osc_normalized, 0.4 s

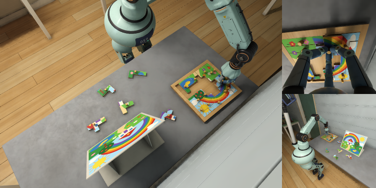R 572 135 48, 0 0 -100, 79 -61 0, 8, tips 0 -12 146, 10 6 146, -10 5 146. Base. Camera 679 -517 932, -34 25 -91, 63 78 -2

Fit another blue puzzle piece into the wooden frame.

[0.002, -0.001, -0.013, -0.016, 0.000, 0.019, 1.00, 0.000, 0.000, 0.000, 0.000, 0.000, 0.000, 0.000, 0.000, 0.000, 0.000, 0.000, 0.000]
